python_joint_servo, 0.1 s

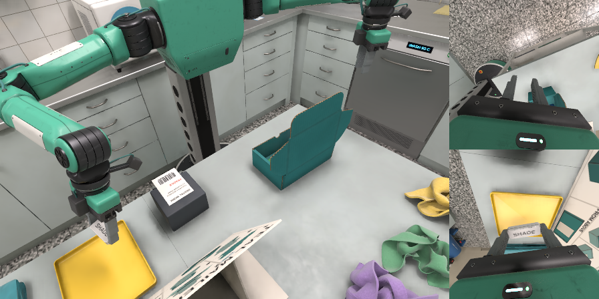R joints 84 74 -85 96 -108 90 -87, 572 -566 131, 10 -26 -96, 94 33 0, 69. L joints 93 54 -81 103 -86 100 -71, 578 300 222, 0 0 -100, 86 -50 0, 32. Torso joints 649. Camera 997 -460 625, -64 35 -68, 55 83 -10
right.servo_j([1.467, 1.296, -1.483, 1.679, -1.888, 1.568, -1.520])
right.gripper.move(0.069)
left.servo_j([1.621, 0.942, -1.421, 1.789, -1.501, 1.750, -1.241])
left.gripper.move(0.032)
torso.move(0.649)

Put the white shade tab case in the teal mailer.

right.servo_j([1.478, 1.264, -1.489, 1.774, -1.878, 1.586, -1.502])
right.gripper.move(0.063)
left.servo_j([1.615, 0.944, -1.423, 1.792, -1.506, 1.743, -1.242])
torso.move(0.653)
